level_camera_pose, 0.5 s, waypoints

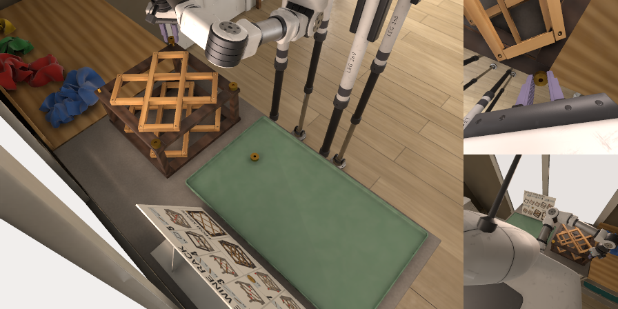R -240 744 968, 0 100 0, -99 0 11, 25. Base. Camera 934, -3 84 54, 100 4 0
R440686492500600500401500511025 B500500500

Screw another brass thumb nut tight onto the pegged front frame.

R440689492500600500401500515000
